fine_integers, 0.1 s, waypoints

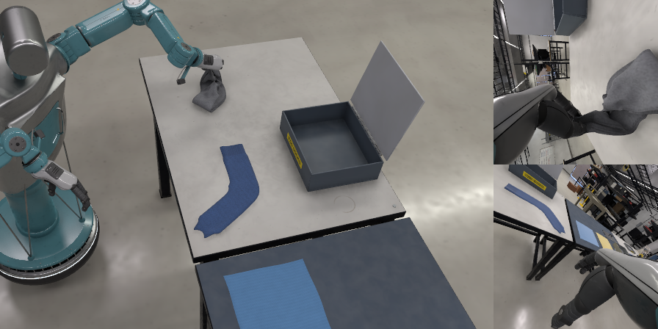R 466 -285 154, 0 0 -100, 100 -1 0, 93, tips 15 -7 124, 22 101 125, 4 101 125. L 590 464 111, -27 66 -70, -93 -38 0, 3, tips 14 -35 126, 20 -52 126, 4 -55 127. Base. Camera 1169 -1028 1379, -18 64 -75, 94 33 6
46621,-28454,15388,22336,22033,-39,9315,1494,-725,12436,2152,10074,12511,396,10107,12527,58996,46426,11057,-21197,14243,8867,271,1440,-3541,12559,1975,-5158,12594,418,-5466,12675,0,0,0

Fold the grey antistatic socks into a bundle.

46667,-28409,15361,22339,22037,-31,9318,1506,-625,12441,2148,10070,12513,400,10047,12525,59454,45152,10779,-20304,14157,9435,0,1710,-5633,11857,1948,-3841,12069,477,-4667,12277,8,13,2
